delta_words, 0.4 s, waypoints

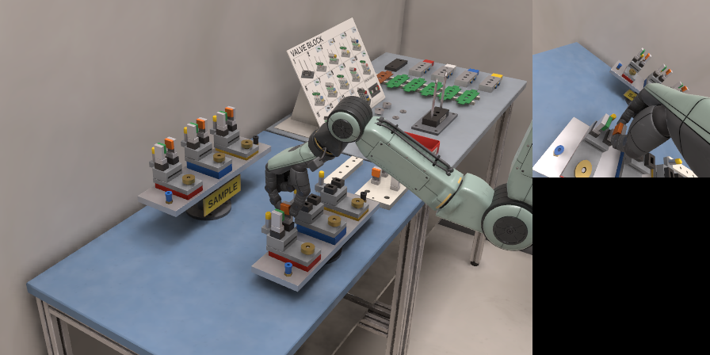R 47 742 1168, 0 100 0, -81 0 59, 5, tips 19 40 148, 21 74 149, 8 54 76, -14 51 68. Base. Camera 1763, 0 50 87, 100 0 0

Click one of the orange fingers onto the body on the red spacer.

R down 3 tipaway 0 close 5t505532486i506467486m500500499r500500500 B500500500
